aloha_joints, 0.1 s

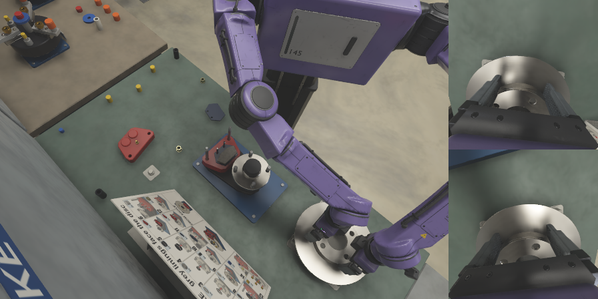R joints 79 -14 69 50 -63 -82 35, 493 124 51, 0 0 -100, -82 58 0, 93. L joints 102 26 38 77 -50 -57 -72, 564 225 52, 1 1 -100, 82 -57 0, 89. Torso joints 845. Base. Camera 707 -172 888, -44 -4 -90, -18 98 5
[1.772, 0.454, 0.668, 1.351, -0.865, -0.995, -1.262, 0.95, 1.374, -0.246, 1.210, 0.874, -1.107, -1.437, 0.602, 0.99, 0.845, 0.000, 0.000, 0.000]

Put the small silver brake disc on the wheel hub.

[1.771, 0.454, 0.675, 1.359, -0.860, -0.993, -1.269, 0.84, 1.365, -0.268, 1.213, 0.834, -1.102, -1.443, 0.588, 0.88, 0.845, 0.000, 0.000, 0.000]
